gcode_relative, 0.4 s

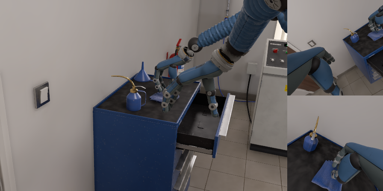R 838 -593 211, 3 0 -100, 99 -15 3, 14, tips 27 57 196, 37 97 198, 7 99 198, -22 101 194. L 593 -100 338, 0 0 -100, -100 0 0, 154, tips 26 17 196, 37 -167 198, 7 -168 200, -22 -169 194. Camera 411 1042 840, 30 -88 -37, -94 -33 4

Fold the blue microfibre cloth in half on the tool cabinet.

T1 G91 G1 X18.4 Y0.5 Z-21.4 A0.0 B0.7 C-0.6 S24.0
T1 M100 (thumb) 0.1 -3.2 0.9
T1 M100 (index) 0.0 0.6 0.2
T1 M100 (middle) 0.0 -0.2 0.6
T2 G91 G1 X-0.7 Y0.5 Z0.3
